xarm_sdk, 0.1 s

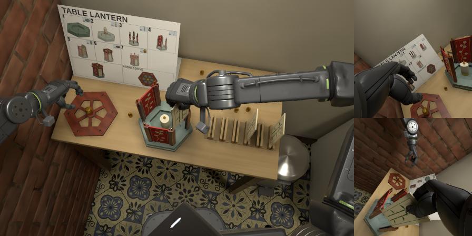R 448 -3 341, 5 1 -100, 53 85 4, 2, tips 13 31 104, 18 46 106, 4 43 106, -10 40 102, -23 41 92. L 532 299 260, 3 -27 -96, -88 45 -15, 30, tips 12 -18 105, 20 -60 105, 6 -61 105, -8 -34 55, -18 -33 50. Base. Camera 151 25 1063, 34 -3 -94, -9 -100 0
right.set_servo_cartesian([448.4, -3.4, 340.6, 177.7, 2.0, 147.9])
right.set_gripper_position(18)
right.move_thumb(13.0, 30.6, 104.4)
right.move_index(17.6, 46.5, 105.6)
right.move_middle(4.0, 43.5, 106.0)
right.move_ring(-10.2, 40.1, 102.3)
right.move_little(-23.1, 40.7, 91.7)
left.set_servo_cartesian([531.6, 299.0, 259.8, -170.9, -13.2, -119.0])
left.set_gripper_position(313)
left.move_thumb(12.3, -18.2, 104.6)
left.move_index(20.2, -60.3, 105.0)
left.move_middle(5.6, -60.5, 105.3)
left.move_ring(-8.0, -33.5, 55.3)
left.move_little(-18.2, -33.0, 49.8)
base.move(0.0, 0.0, 0.0)

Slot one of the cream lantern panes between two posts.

right.set_servo_cartesian([448.7, -3.8, 323.9, 177.7, 2.0, 147.9])
right.set_gripper_position(0)
right.move_thumb(12.6, 32.6, 104.5)
right.move_index(18.0, 45.0, 104.7)
right.move_middle(4.0, 43.0, 105.8)
right.move_ring(-10.1, 39.6, 102.1)
right.move_little(-23.0, 40.6, 91.7)
left.set_servo_cartesian([531.6, 298.8, 259.8, -170.9, -13.2, -119.0])
left.set_gripper_position(307)
left.move_thumb(12.4, -18.7, 104.6)
left.move_ring(-8.0, -33.4, 55.3)
left.move_little(-18.1, -33.0, 49.8)
